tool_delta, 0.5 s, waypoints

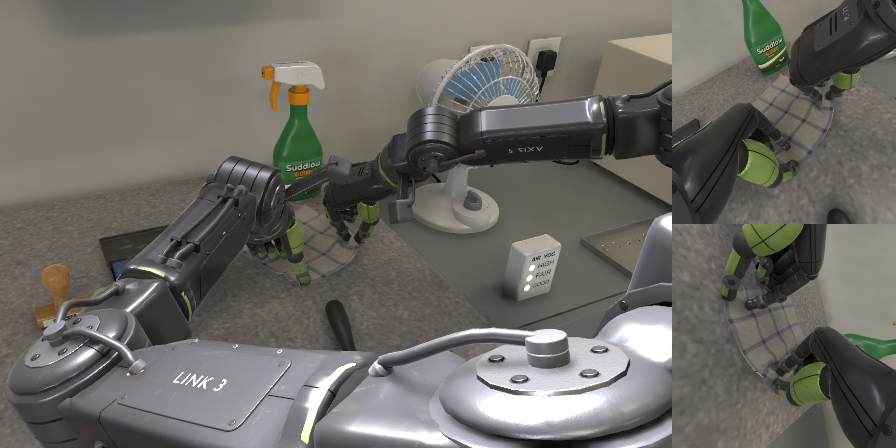R 47 515 810, 9 94 32, -96 0 27, 0, tips 15 37 125, 16 56 127, 6 44 74, -10 40 66, -22 40 59. L -26 516 722, 33 94 7, 24 -2 -97, 7, tips 16 -29 125, 16 -59 125, 6 -44 74, -10 -40 66, -22 -39 60. Camera 531, 2 52 85, 100 -4 0

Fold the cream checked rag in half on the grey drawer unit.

R502502505501500500500t501512497i502487496m500500499r500500499l501500499 L498495504500500500493t498492500i501508500m500500500r500500500l500500500
